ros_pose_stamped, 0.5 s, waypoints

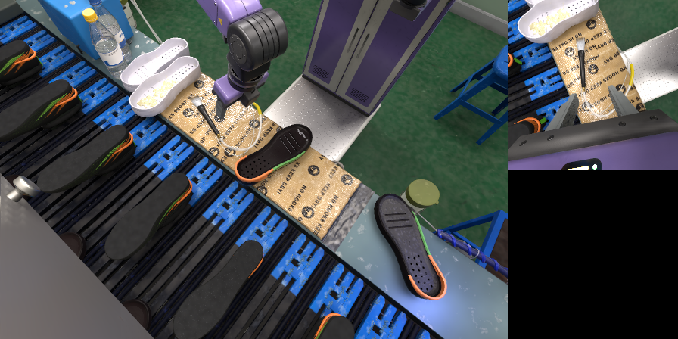R 673 -25 141, -7 -31 -95, -98 19 0, 60. Camera 982 272 684, -35 -24 -91, -63 77 4
pose: {position: {x: 0.6735, y: -0.0250, z: 0.1411}, orientation: {x: 0.627, y: -0.762, z: 0.101, w: 0.126}}
gripper: {position: 0.0604}

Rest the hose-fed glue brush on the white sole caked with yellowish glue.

pose: {position: {x: 0.6895, y: -0.1012, z: 0.0864}, orientation: {x: 0.565, y: -0.797, z: 0.123, w: 0.175}}
